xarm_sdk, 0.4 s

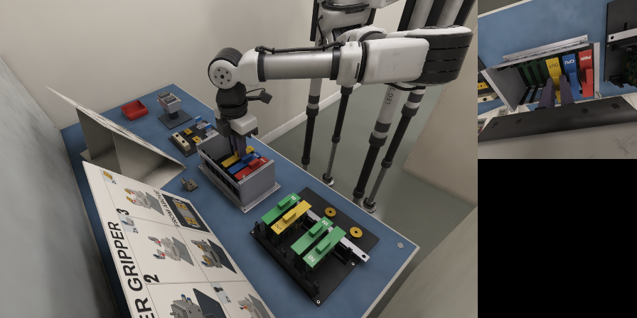R 680 29 122, 0 0 -100, 2 100 0, 11. Base. Camera 940 423 535, -39 -62 -68, -77 62 -12
arm.set_servo_cartesian([680.2, 28.6, 121.6, 179.9, 0.1, 178.8])
arm.set_gripper_position(85)
base.move(0.0, 0.0, 0.0)

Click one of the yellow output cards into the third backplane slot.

arm.set_servo_cartesian([679.8, 27.8, 105.7, 180.0, -0.6, 178.8])
arm.set_gripper_position(0)
base.move(-0.2, -0.1, 0.0)
